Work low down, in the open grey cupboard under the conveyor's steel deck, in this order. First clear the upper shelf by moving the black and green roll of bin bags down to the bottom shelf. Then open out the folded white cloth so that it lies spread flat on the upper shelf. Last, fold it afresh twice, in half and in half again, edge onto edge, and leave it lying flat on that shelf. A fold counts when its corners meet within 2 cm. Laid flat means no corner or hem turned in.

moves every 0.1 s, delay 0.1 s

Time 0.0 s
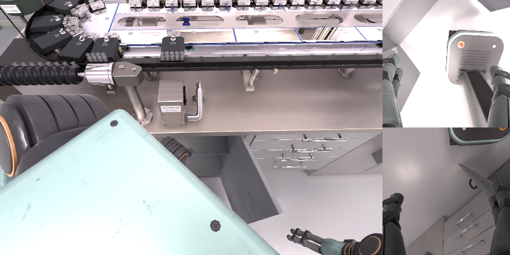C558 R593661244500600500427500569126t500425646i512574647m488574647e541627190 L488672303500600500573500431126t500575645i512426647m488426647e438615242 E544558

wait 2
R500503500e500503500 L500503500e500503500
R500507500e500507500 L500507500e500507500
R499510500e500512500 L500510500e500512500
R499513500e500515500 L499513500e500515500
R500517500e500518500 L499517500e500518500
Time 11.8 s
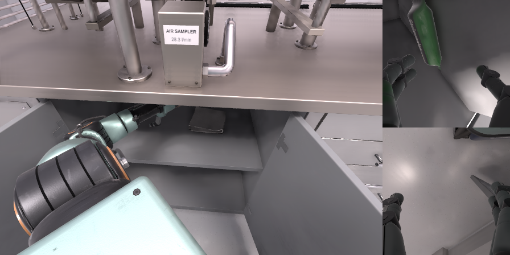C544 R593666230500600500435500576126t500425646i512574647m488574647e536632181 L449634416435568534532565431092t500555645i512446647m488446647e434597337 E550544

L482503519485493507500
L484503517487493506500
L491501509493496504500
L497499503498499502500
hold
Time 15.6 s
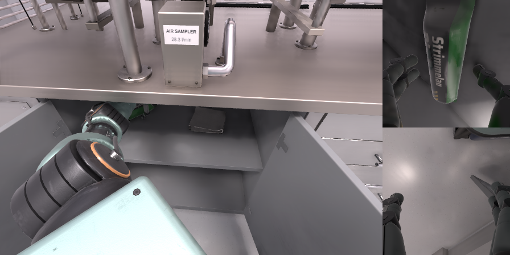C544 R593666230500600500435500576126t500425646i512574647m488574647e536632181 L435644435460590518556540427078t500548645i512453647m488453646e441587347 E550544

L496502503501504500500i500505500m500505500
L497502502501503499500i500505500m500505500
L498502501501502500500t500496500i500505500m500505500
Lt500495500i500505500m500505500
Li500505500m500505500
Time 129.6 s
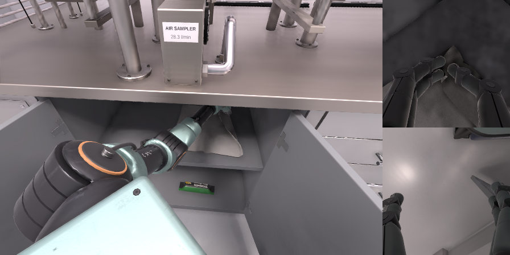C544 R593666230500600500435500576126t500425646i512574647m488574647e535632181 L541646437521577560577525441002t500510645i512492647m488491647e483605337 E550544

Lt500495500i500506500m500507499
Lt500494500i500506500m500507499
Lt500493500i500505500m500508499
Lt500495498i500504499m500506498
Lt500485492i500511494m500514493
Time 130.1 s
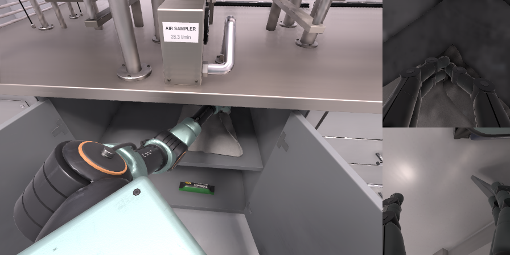C544 R593666230500600500435500576126t500425646i512574647m488574647e535632181 L541646437521577560577525441000t500506647i512497648m488493649e483605337 E550544

L500498500t500476486i500518490m500522489
L501493499t500475485i500520489m500523488
L503488499499500498500
L506484500498500493500
L508482500497499488500m500516491
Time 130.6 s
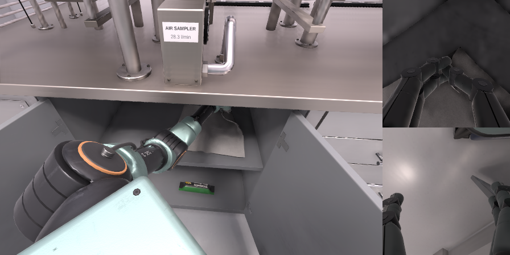C544 R593666230500600500435500576126t500425646i512574647m488574647e535632181 L542643437523577559578521441000t500501644i512499646m488501645e483604338 E550544

L509482500497499486500
L508485500497499487500
L505490500498499492500
hold
L500498499500500499500t500504501i500497500m500495501
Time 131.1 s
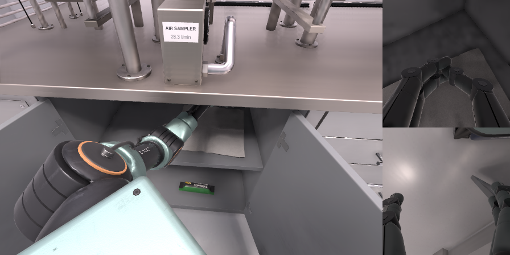C544 R593666230500600500435500576126t500425646i512574647m488574647e535632181 L546637437535575556581505442000t500501644i512500646m488501645e480603340 E550544

hold
Li500497500
Lt500501500i500499500
Lt500500499i500501499m500499500
Lt500501500i500501500m500498500
hold
L496498497501498500500t500502500
L484496485502492500500t500510501i500492501m500490502
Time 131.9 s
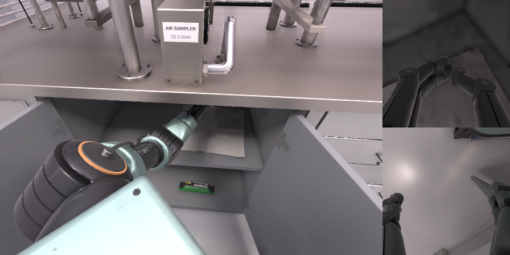C544 R593666230500600500435500576126t500425646i512574647m488574647e535632181 L546637437536574557581505442000t500503644i512496647m488498645e480603339 E550544

L472494472503486500500t500522502i500482501m500480502
L465493465504483501500t500525501i500477500m500475501
L464493465504482501500t500522500i500481500m500479500
L464494467504481501500i500485499m500485499
L464495467504481501500t500506500m500492500
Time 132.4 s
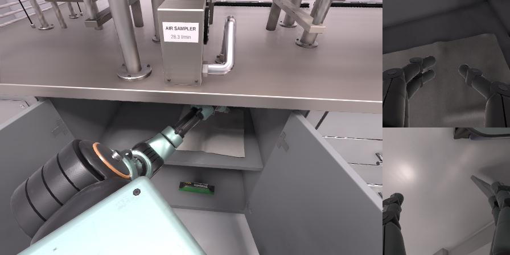C544 R593666230500600500435500576126t500425646i512574647m488574647e535632181 L528634421516570569594509468043t500532645i512473647m488471647e462614330 E550544

L464497466503482501500
L465499467502484501500i500498500m500499500
L463501466502486501500t500499500m500501500
L463502467502488501500m500501500
L463503467501489501500
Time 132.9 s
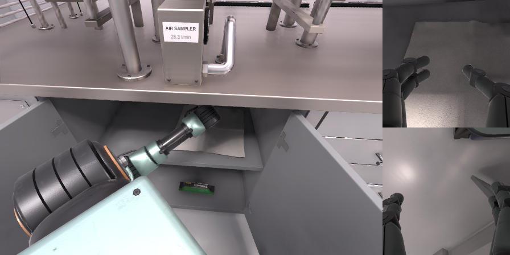C544 R593666230500600500435500576126t500425646i512574647m488574647e535632181 L511634406498567574599511493048t500533645i512468647m488468647e450617323 E550544

L464505468500489502500
L464506468501489502500
L464506468501489502500
L464506468501489501500
L467505470501490501500
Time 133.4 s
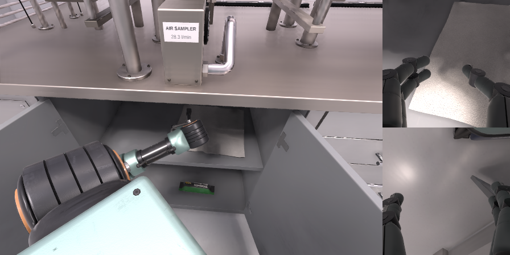C544 R593666230500600500435500576126t500425646i512574647m488574647e535632181 L493637389483566573598513512048t500533645i512468647m488469647e433615316 E550544

L478503480500493501500
hold
hold
hold
L498505499497500500500
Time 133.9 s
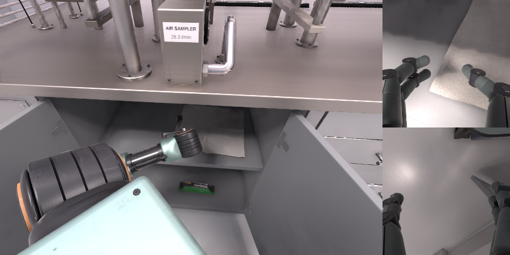C544 R593666230500600500435500576126t500425646i512574647m488574647e536632181 L485638383476565572597514519047t500533645i512468647m488469647e425611314 E550544

L496510498494500500500
L495512498493500499500
L495512498494500499500
L497511499496500499500
L499510499
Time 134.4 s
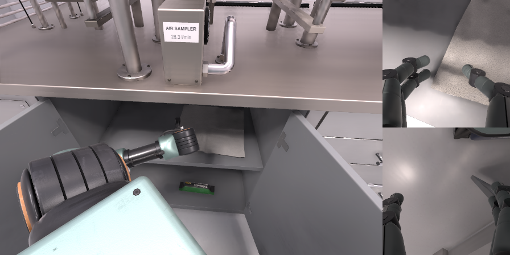C544 R593666230500600500435500576126t500425646i512574647m488574647e536632182 L483644382477572566597515518047t500533645i512468647m488469647e423607317 E550544

L500507499
L500504499
hold
hold
hold
L501500500500500501500t500495500i500505500m500505500
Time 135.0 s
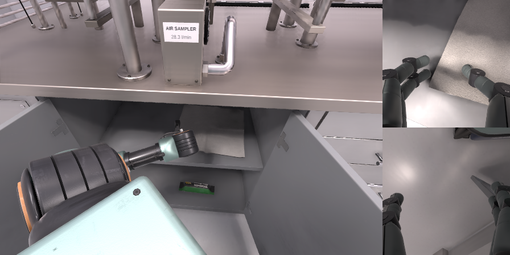C544 R593666230500600500435500576126t500425646i512574647m488574647e536632182 L483647382477572565597514518047t500532645i512468647m488469647e423609315 E550544

L502500500499500502500
L503500500499500503500t500495500i500505500m500505500
L503500500t500495500i500505500m500506500
L503500500500500503500t500496500i500505500m500505500
L503500500499500503500t500496500i500505500m500506500
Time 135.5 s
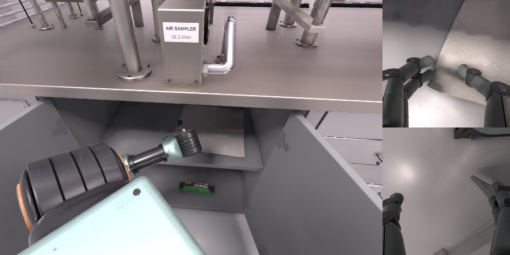C544 R593666230500600500435500576126t500425646i512574647m488574647e535632182 L485647382475572565597517518034t500526645i512474647m488475647e426612314 E550544

L503500500499500504500t500496500i500505500m500506500
L503500500499500504500t500496501i500505500m500506500
L504500500499500504500t500496501i500505500m500506500
L503500500499500505500t500496500i500505500m500506499
L503500501500500506500t500495500i500505500m500506500
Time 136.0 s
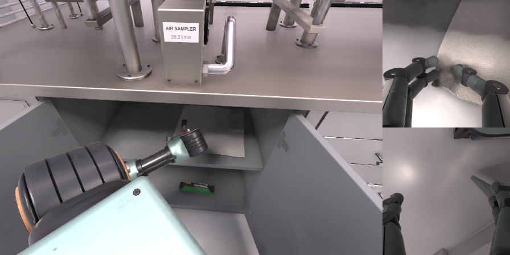C544 R593666230500600500435500576126t500425646i512574647m488574647e535632182 L487647383471571564596524517020t500519645i512481647m488483647e433618311 E550544

L503500501499500506500t500495500i500505500m500506500
L503500500499500506500t500496500i500505500m500505500
L502500500499500505500t500496500i500505500m500506500
L502500500500500503500t500496500i500505500m500506499
Lt500496501i500505500m500506500
